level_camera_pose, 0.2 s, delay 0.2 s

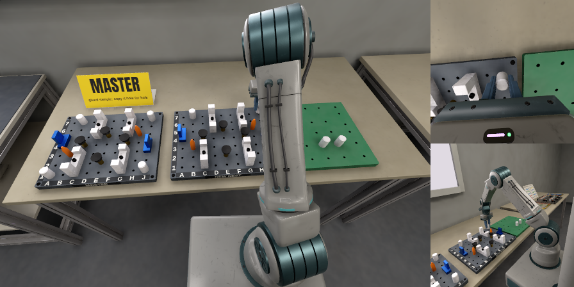R 185 586 605, 0 100 1, 100 0 6, 25. Base. Head -1 54. Camera 647, 0 81 58, 100 0 0
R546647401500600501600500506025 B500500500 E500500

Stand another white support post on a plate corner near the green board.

R546649401500600501600500506000 E499500
